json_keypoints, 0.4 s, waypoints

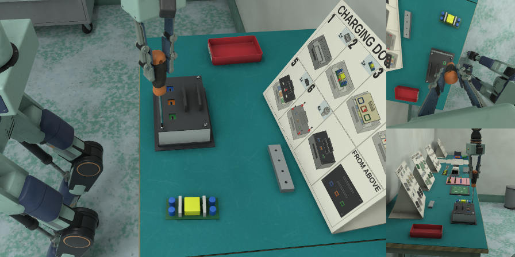R 417 -124 237, -1 0 -100, -86 -51 1, 31. Base. Camera 435 -707 687, 6 67 -74, 100 -8 0
{"arm": {"points": [418.5, -123.4, 357.0, 439.1, -110.6, 236.8, 395.6, -136.5, 237.2]}, "base": [0.0, 0.0, 0.000]}

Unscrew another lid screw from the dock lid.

{"arm": {"points": [418.8, -121.2, 352.1, 419.7, -112.6, 231.9, 418.3, -132.9, 232.2]}, "base": [0.2, -0.1, 0.000]}
